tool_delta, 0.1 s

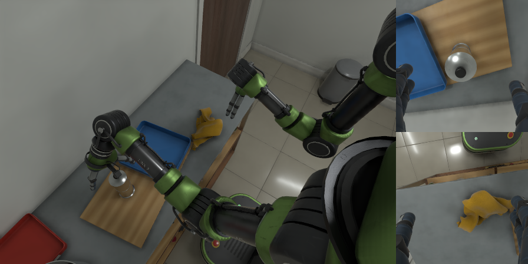R 207 756 609, 0 100 0, -59 0 -81, 126, tips 0 -75 146, 12 74 147, -12 74 147. L -263 747 287, 0 100 0, -73 0 -69, 126, tips 0 75 145, 12 -74 147, -12 -73 147. Base. Camera 978, 3 85 52, 100 -4 0

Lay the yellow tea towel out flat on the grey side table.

R500502499 L501502500t500500500i500500500m500500500 B501493501
